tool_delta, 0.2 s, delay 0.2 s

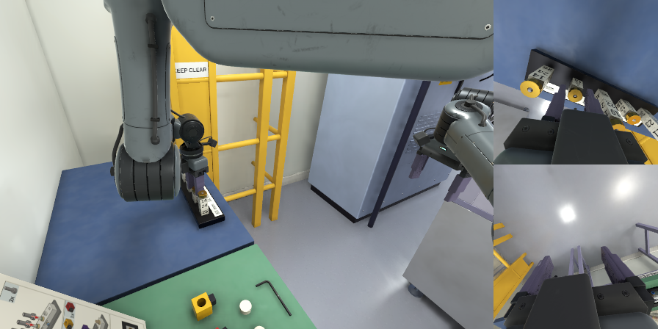R 497 342 518, 0 100 0, 27 0 -96, 94. L -153 463 644, 1 100 0, -68 0 74, 38. Base. Camera 538, 2 50 87, 100 -3 0

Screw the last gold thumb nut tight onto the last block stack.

R500500500 L503500502500501454500 B500500500
